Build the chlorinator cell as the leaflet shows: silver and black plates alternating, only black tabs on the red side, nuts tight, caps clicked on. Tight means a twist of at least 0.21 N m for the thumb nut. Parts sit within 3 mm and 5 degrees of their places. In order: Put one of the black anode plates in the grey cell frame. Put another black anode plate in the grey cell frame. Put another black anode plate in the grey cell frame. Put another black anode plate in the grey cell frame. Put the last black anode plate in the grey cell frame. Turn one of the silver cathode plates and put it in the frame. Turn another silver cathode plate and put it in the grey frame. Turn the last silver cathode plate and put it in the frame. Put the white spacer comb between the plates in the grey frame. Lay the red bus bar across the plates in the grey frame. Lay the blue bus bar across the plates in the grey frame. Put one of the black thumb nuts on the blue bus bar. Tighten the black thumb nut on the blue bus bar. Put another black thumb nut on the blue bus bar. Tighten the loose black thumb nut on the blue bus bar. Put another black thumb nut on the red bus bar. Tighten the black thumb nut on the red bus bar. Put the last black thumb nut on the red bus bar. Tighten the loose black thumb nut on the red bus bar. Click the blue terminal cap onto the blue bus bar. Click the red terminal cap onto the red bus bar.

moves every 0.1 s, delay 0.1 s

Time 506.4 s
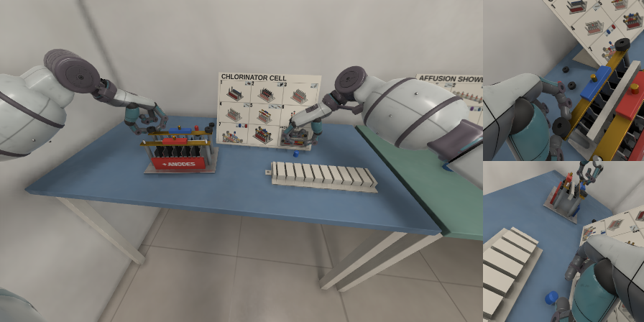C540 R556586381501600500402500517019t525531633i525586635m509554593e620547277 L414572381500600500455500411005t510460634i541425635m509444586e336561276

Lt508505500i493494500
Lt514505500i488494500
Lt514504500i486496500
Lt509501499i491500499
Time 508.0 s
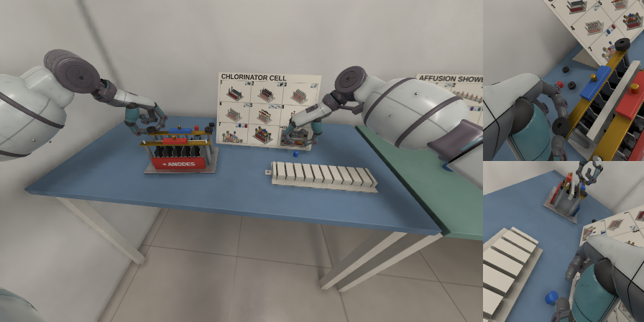C540 R556586381501600500402500517019t525531633i525586635m509554593e620547277 L414573381500600500455500411007t514461634i537424635m509444586e336561276

Lt497500500i503500500
Lt496503500i502497500
Lt498504499
Lt504505500i495495500
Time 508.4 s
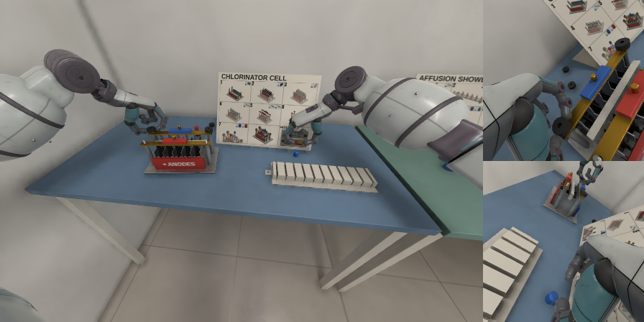C540 R556586381501600500402500517019t525531633i525586635m509554593e620547277 L414573381500600500455500411006t510460634i542424635m509444586e336561276

Lt511505500i489494500
Lt515504500i486494499
Lt512502500i489498500
Lt507499499i495503499
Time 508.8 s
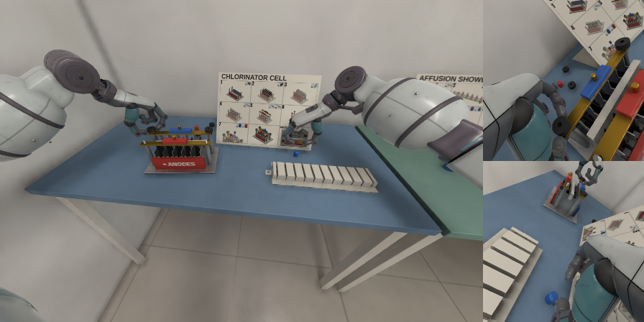C540 R556586381501600500402500517019t525531633i525586635m509554593e620547277 L414573381500600500455500411015t519466633i532418635m509444586e336562276

Lt503495499i499507499
Lt501493498i500509498
Lt499493499i501507499
Lt498494499i502506498
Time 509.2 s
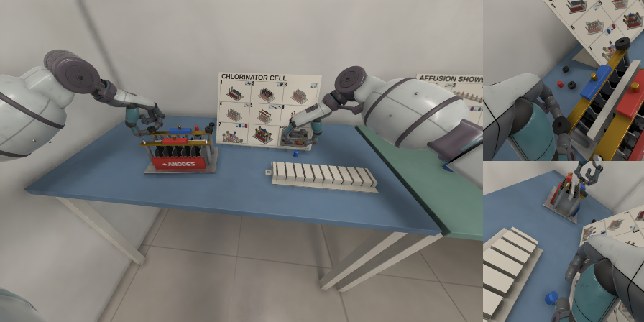C540 R556586380501600500402500517019t525531633i525586635m509554593e620547277 L414573381500600500455500411013t525465633i527421634m509444586e336562276

Lt497493499i504506498
Lt496493498i505507498
Lt495492498i505507498
Lt495492498i505508497
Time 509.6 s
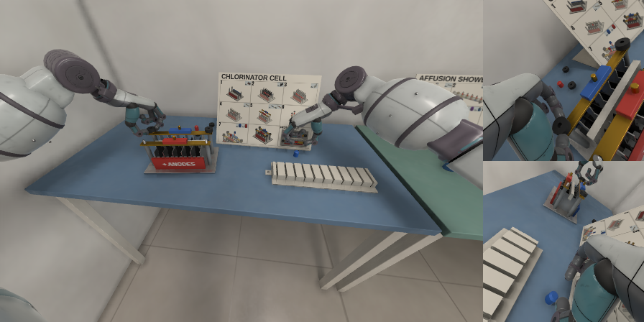C540 R556586381501600500402500517019t525531633i525586635m509554593e620547277 L414573381500600500455500411011t522464634i530421635m509444586e336562276

Lt495491498i504509497
Lt496491498
Lt498491498i501508497
Lt496499500i502502500
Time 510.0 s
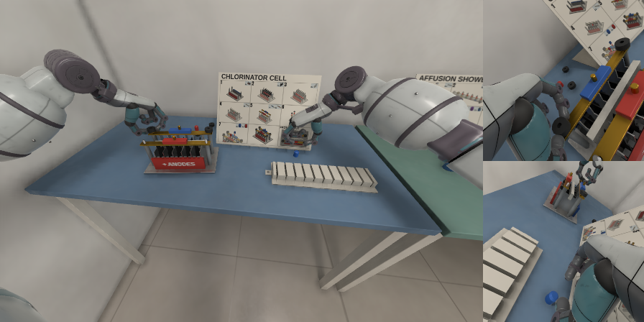C540 R556586381501600500402500517019t525531633i525586635m509554593e620547277 L414573381500600500455500411006t513461633i539424635m509444586e336561276

Lt496502500i503499500
Lt497503500i502497500
Lt502505500i498495500
Lt509505500i492494500
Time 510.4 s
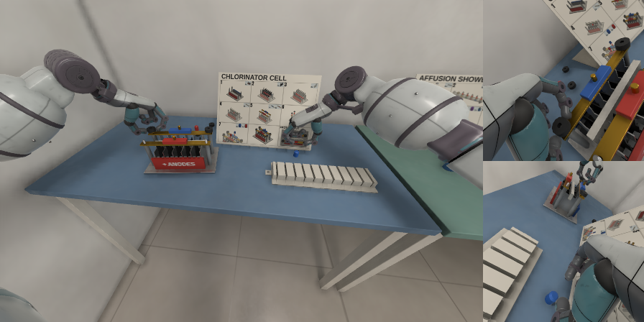C540 R556586380501600500402500517019t525531633i525586635m509554593e620547277 L414573381500600500455500411007t509461633i542424635m509444586e336561276

Lt514505500i487494500
Lt513503500i487496500
Lt508500499i492501499
Lt504496499i497506499
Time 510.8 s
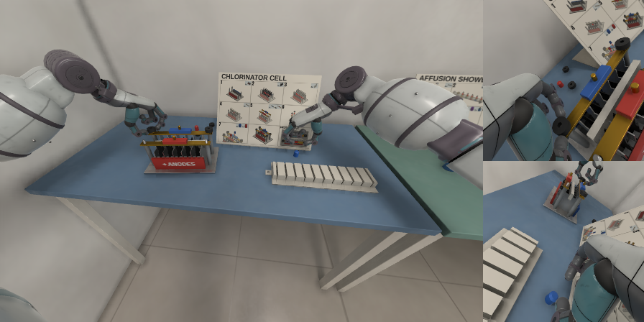C540 R556586381501600500402500517019t525531633i525586635m509554593e620547277 L414573381500600500455500411016t522467633i530417635m509444586e336562276

Lt502493499i500509498
Lt500493499i501508498
Lt499494499
Lt498494498i503507498
Lt496493498i504507498
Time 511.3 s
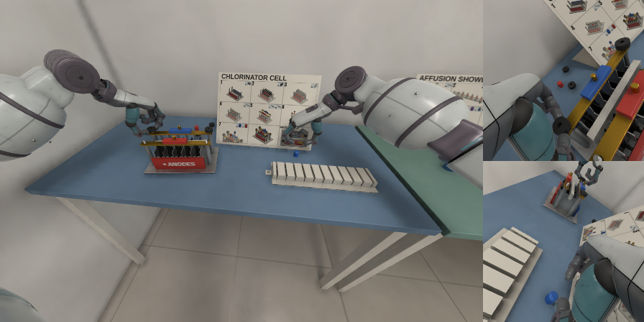C540 R556586381501600500402500517019t525531633i525586635m509554593e620547277 L414573381500600500455500411012t524465634i526421635m509444586e336562276

Lt495493498i506508498
Lt494492498i505508497
Lt495491498i505509497
Lt496490498i503509497
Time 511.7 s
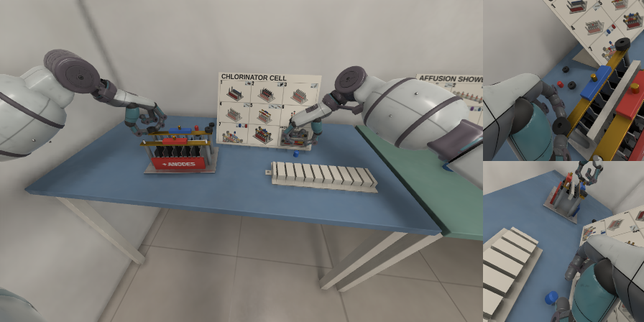C540 R556586381501600500402500517019t525531633i525586635m509554593e620547277 L414573381500600500455500411011t518464633i534422635m509444586e336561276

Li502509498
Lt497497500i502503500
Lt497501500i503500499
Lt496502500i502498499
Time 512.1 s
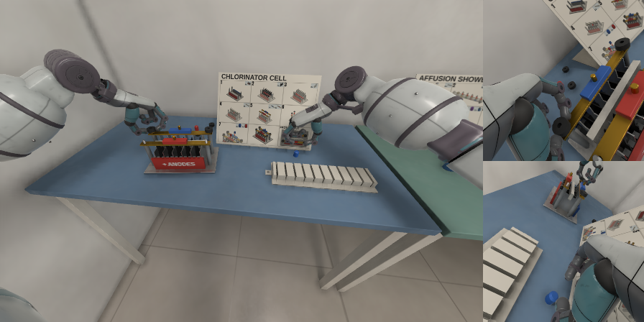C540 R556586381501600500402500517019t525531633i525586635m509554593e620547277 L414573381500600500455500411005t511460633i541425635m509444586e336561276

Lt500504500i500497499
Lt506505500i494495500
L500500500t513505500i489494500
Lt514504500i486495500
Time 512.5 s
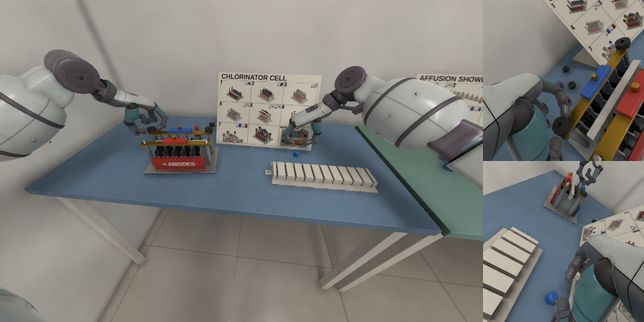C540 R556586380501600500402500517019t525531633i525586635m509554593e620547277 L414573381500600500455500411011t511464633i540421634m509444586e336562276

Lt510501500i490499500
Lt505498499i495504499
Lt502494499i499508499
Lt501492499i500508499
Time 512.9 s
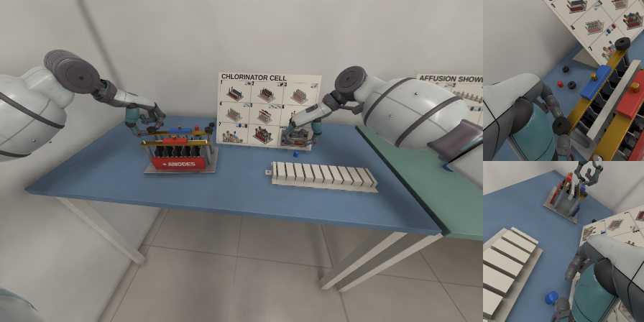C540 R556586381501600500402500517019t525531633i525586635m509554593e620547277 L414573381500600500455500411015t525467633i527418634m509444586e336562276

Lt499493499i501507499
Li502506498
Lt497493498i504506498
Lt496493498i505507498
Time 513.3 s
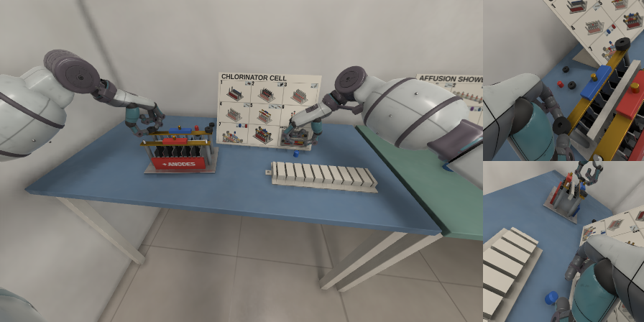C540 R556586381501600500402500517019t525531633i525586635m509554593e620547277 L414573381500600500455500411012t523465634i527421635m509444586e336562276

Lt495492498i506508498
Lt495491498i505509497
Lt496491498i504509497
Lt497491498i502509497
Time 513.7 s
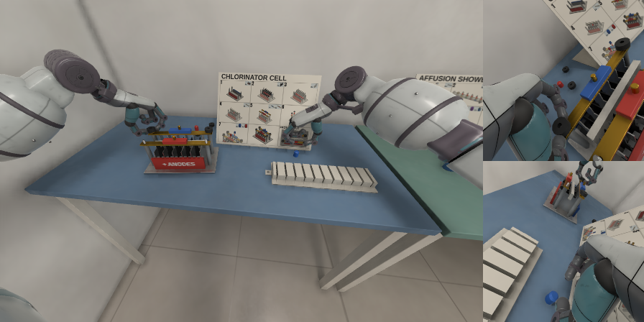C540 R556586381501600500402500517019t525531633i525586635m509554593e620547277 L414573381500600500455500411008t515462634i536423635m509444586e336562276

Lt499491498
Lt497499500i503501500
Lt496503500i503498500
Lt498504500i502497500
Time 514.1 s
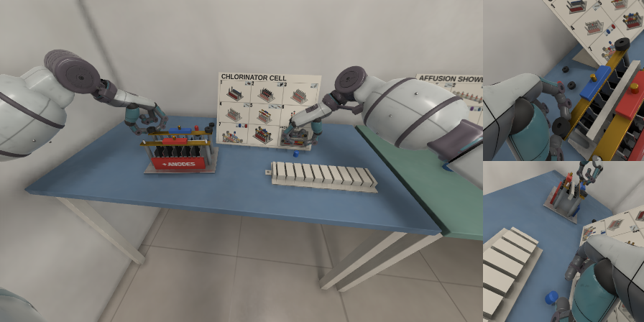C540 R556586381501600500402500517019t525531633i525586635m509554593e620547277 L414573381500600500455500411005t510460634i541425635m509444586e336561276

Lt503505500i497495500
Lt511505500i491494500
Lt515505500i487494500
Lt512502499i488497499
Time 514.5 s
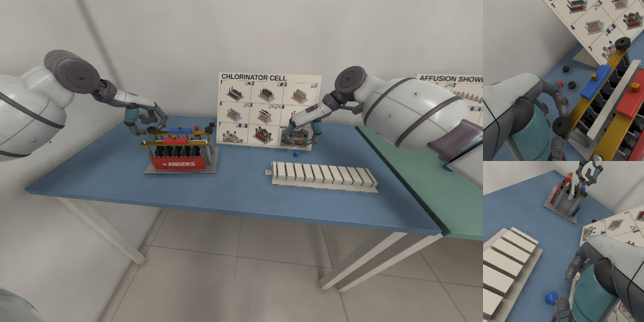C540 R556586380501600500402500517019t525531633i525586635m509554593e620547277 L414573381500600500455500411014t516465634i536419635m509444586e336562276

Lt507499499i493502499
Lt503495499i498506498
Lt501493499i500509499
Lt500493499i501507499
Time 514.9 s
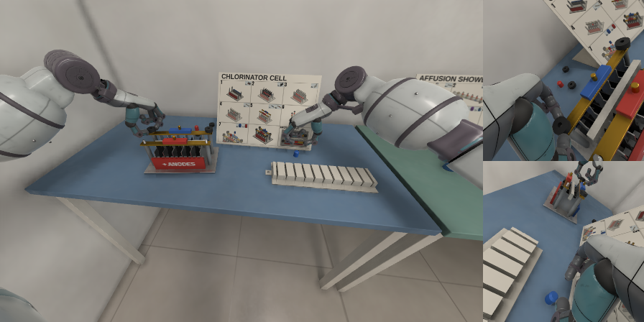C540 R556586381501600500402500517019t525531633i525586635m509554593e620547277 L414573381500600500455500411013t525466633i527420634m509444586e336562276

Lt498494499
Lt497494499i503506498
Lt496493498i504506498
Lt495492498i505507498
Lt495492498i505508498
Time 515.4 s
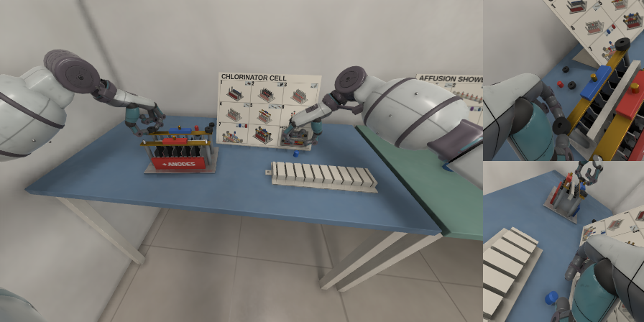C540 R556586381501600500402500517019t525531633i525586635m509554593e620547277 L414573381500600500455500411012t522464634i529421635m509444586e336562276

Lt495491498i505509497
Lt496491498i503509497
Lt498491498i502508497
Lt497498500i503502500
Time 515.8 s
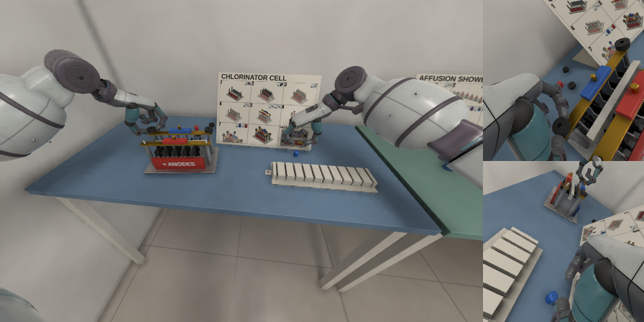C540 R556586381501600500402500517019t525531633i525586635m509554593e620547277 L414573381500600500455500411007t514461633i538424635m509444586e336561276

Lt496501500i503499500
Lt496503500i502498500
Lt501505500i499496500
Lt508505500i493494500
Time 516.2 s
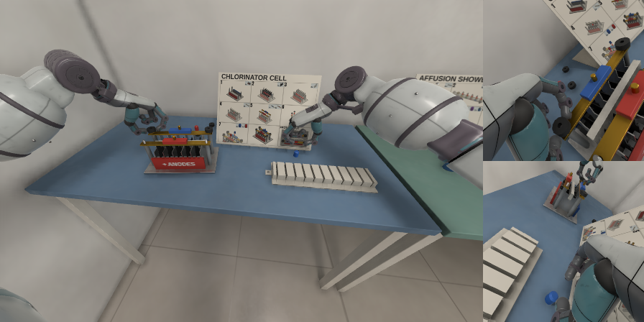C540 R556586381501600500402500517019t525531633i525586635m509554593e620547277 L414573381500600500455500411006t509461633i542424635m509444586e336561276

Lt514505500i488494500
Lt514504500i487496500
Lt509501499i491500499
Lt504497499i496504499
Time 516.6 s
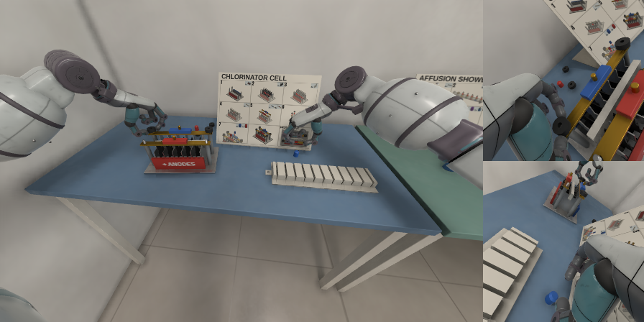C540 R556586381501600500402500517019t525531633i525586635m509554593e620547277 L414573381500600500455500411016t521467633i531417635m509444586e336562276

Lt501493499i499508498
Lt500493499i501508498
Lt499494499
Lt498494498i503506498
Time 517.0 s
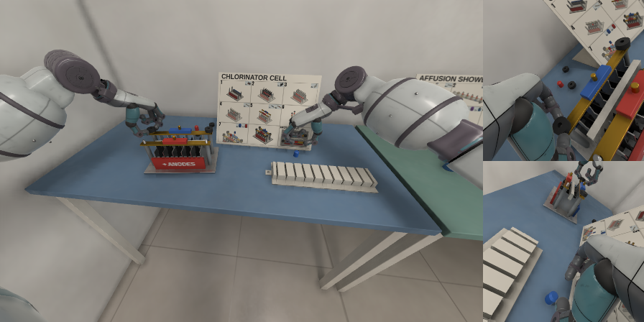C540 R556586381501600500402500517019t525531633i525586635m509554593e620547277 L414573381500600500455500411012t525465633i526421634m509444586e336562276

Lt497493498i504507498
Lt495493498i505507498
Lt494492498i505508498
Lt495491499i505509498
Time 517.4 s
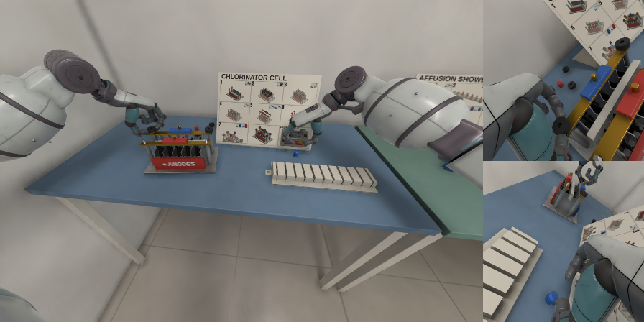C540 R556586381501600500402500517019t525531633i525586635m509554593e620547277 L414573381500600500455500411011t520464633i532421635m509444586e336562276

Lt496491499i504509498
Lt497491498i502509497
Lt496497499i502504499
Lt496500499i502501499
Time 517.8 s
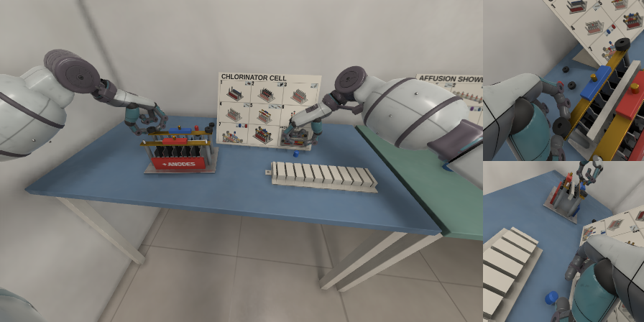C540 R556586381501600500402500517019t525531633i525586635m509554593e620547277 L414573381500600500455500411006t512460634i540425635m509444586e336561276

Lt496502500i502498500
Lt499504500i501497499
Lt505505500i496495499
Lt512505500i490494500
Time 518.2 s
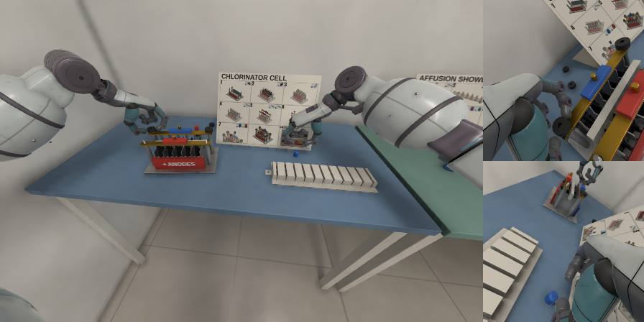C540 R556586381501600500402500517019t525531633i525586635m509554593e620547277 L414573381500600500455500411009t509463633i542423635m509444586e336561276

Lt515504500i486495500
Lt512502500i489498500
Lt506499500i494503500
Lt502495499i498507499
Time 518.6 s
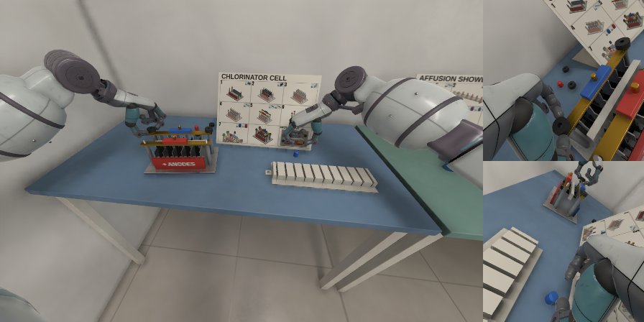C540 R556586381501600500402500517019t525531633i525586635m509554593e620547277 L414573381500600500455500411016t525467633i527417634m509444586e336562276

Lt500492499i500509499
Lt499493498i501507498
Lt498494499i502506498
L500501500t497494498i503506497
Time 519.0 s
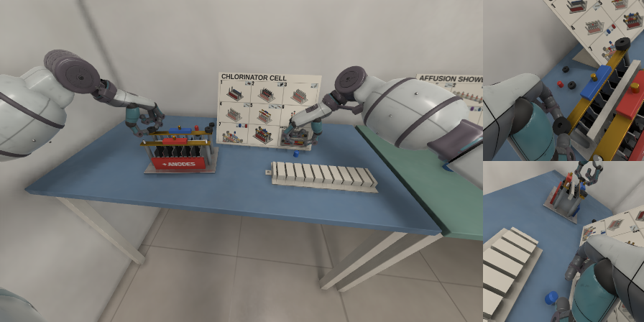C540 R556586381501600500402500517019t525531633i525586635m509554593e620547277 L414573381500600500455500411012t524465634i526421635m509444586e336562276

Lt496493498i505507497
Lt495492498i506508498
Lt495492498i506508498
Lt495491499i504509498
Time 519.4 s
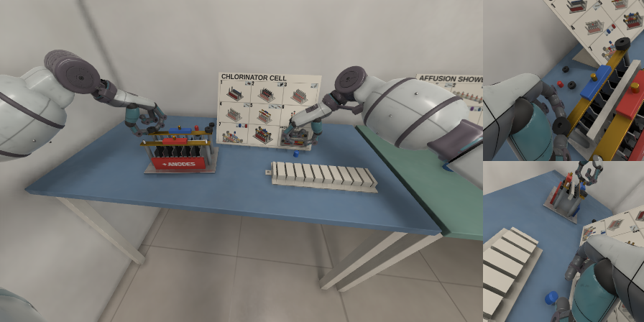C540 R556586381501600500402500517019t525531633i525586635m509554593e620547277 L414573381500600500455500411010t518464633i533422635m509444586e336562276

Lt497491499i503509498
Lt499491499
Lt497499500i502502499
Lt496502500i503498499
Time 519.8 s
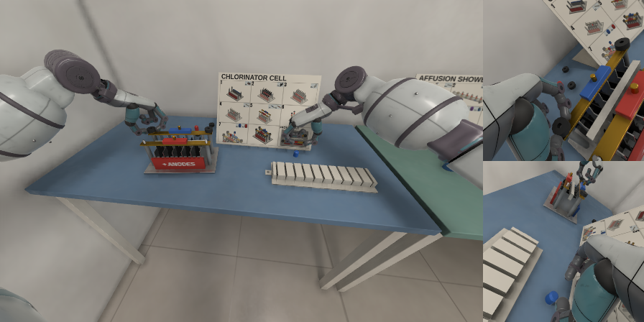C540 R556586381501600500402500517019t525531633i525586635m509554593e620547277 L414573381500600500455500411004t512459634i540426635m509444586e336562276

Lt497504500
Lt502504500i498496500
Lt509505500i492494500
Lt514505500i487494500
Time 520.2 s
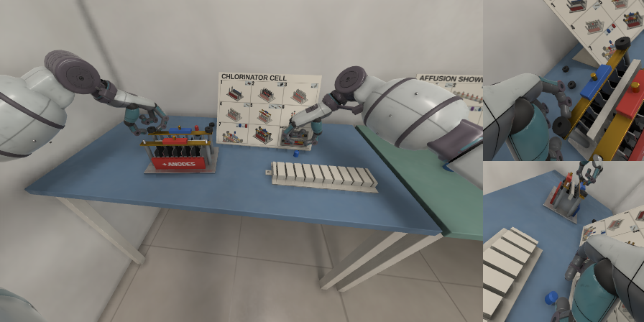C540 R556586380501600500402500517019t525531633i525586635m509554593e620547277 L414573381500600500455500411010t510463634i541422635m509444586e336562276

Lt513504500i487496500
Lt508500499i492501499
Lt504496499i497505499
Lt502493498i500508498
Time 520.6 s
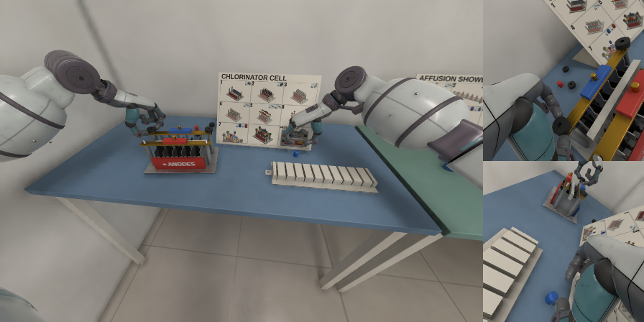C540 R556586381501600500402500517019t525531633i525586635m509554593e620547277 L414573381500600500455500411016t525467633i527418634m509444586e336562276

Lt500493499i501508499
Lt499493499
Lt498493498i503506498
Lt496493498i504506498
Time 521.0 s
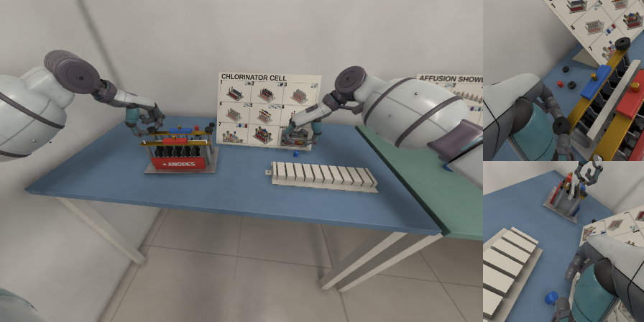C540 R556586381501600500402500517019t525531633i525586635m509554593e620547277 L414573381500600500455500411012t524465634i527421635m509444586e336562276

Lt495492498i505507498
Lt495492498i505508498
Lt496491498i505508498
Lt497490498i504508498
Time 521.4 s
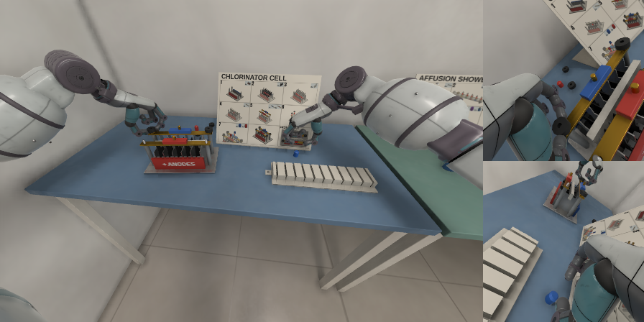C540 R556586381501600500402500517019t525531633i525586635m509554593e620547277 L414573381500600500455500411010t517463634i534423635m509444586e336562276

Lt498491498i502508497
Lt496497500i502503500
Lt496501500i503500500
Lt496503500i503498500
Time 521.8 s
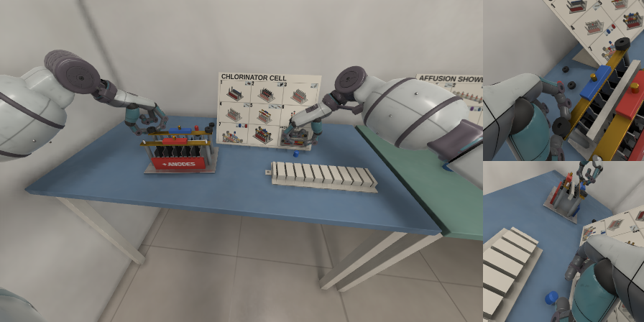C540 R556586381501600500402500517019t525531633i525586635m509554593e620547277 L414573381500600500455500411005t511460634i540425635m509444586e336562276

Lt499504499i500496499
Lt506505499i494494499
Lt512505500i488494500
Lt515504500i487495500
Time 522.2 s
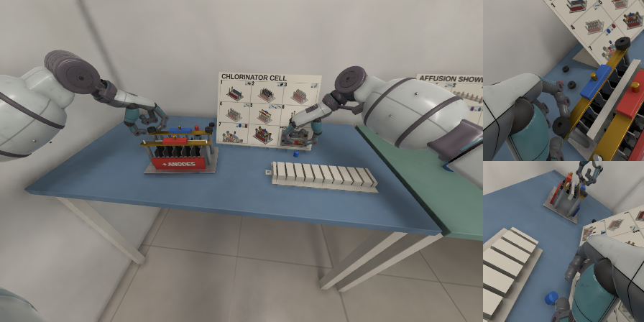C540 R556586381501600500402500517019t525531633i525586635m509554593e620547277 L414573381500600500455500411012t512465633i538420634m509444586e336562276

Lt511501500i491499500
Lt506498499i496504499
Lt502494499i499508499
Lt501493499i500508499
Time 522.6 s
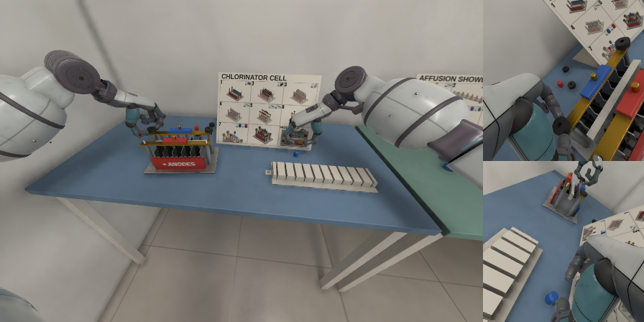C540 R556586381501600500402500517019t525531633i525586635m509554593e620547277 L414573381500600500455500411014t525466633i527419634m509444586e336562276

Lt499493499
Lt498494499i502506498
Lt496493498i503506498
Lt495493498i505507498
Lt494492498i505508498
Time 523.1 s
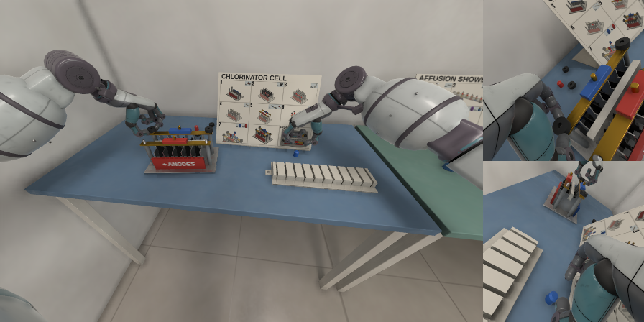C540 R556586381501600500402500517019t525531633i525586635m509554593e620547277 L414573381500600500455500411012t523464634i528421635m509444586e336562276

Lt494492498i505508497
Lt495491498i504509497
Lt497491498i503509497
Lt498491498
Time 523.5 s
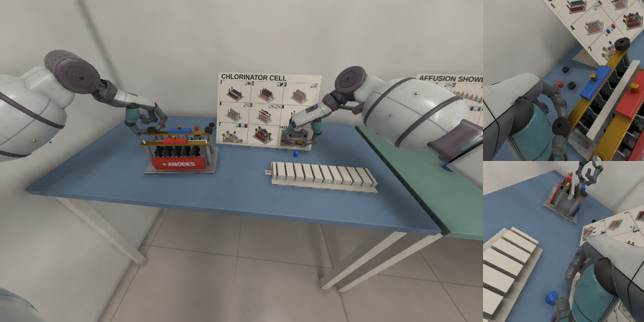C540 R556586381501600500402500517019t525531633i525586635m509554593e620547277 L414573381500600500455500411008t515462633i536423635m509444586e336562276

Lt497499500i503501500
Lt496502500i503498500
Lt498504500i502497500
Lt503505500i497495500
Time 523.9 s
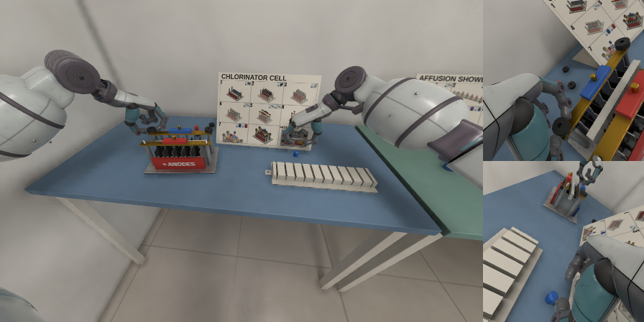C540 R556586381501600500402500517019t525531633i525586635m509554593e620547277 L414573381500600500455500411006t510460633i542425635m509444586e336562276

Lt510505500i490494500
Lt514505500i486494500
Lt512503500i488498500
Lt507499499i493502499
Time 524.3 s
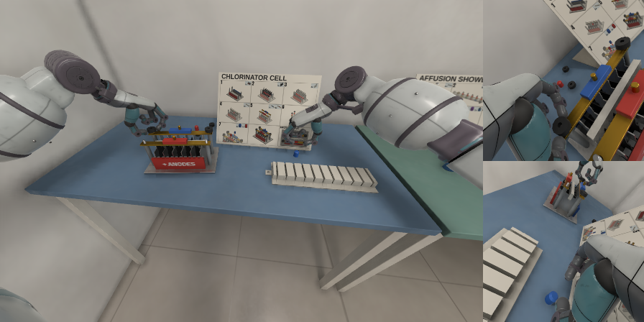C540 R556586381501600500402500517019t525531633i525586635m509554593e620547277 L414573381500600500455500411015t518466633i533418635m509444586e336562276

Lt503495499i498506499
Lt501493499i500508498
Lt499493499i501507498
Li502507498
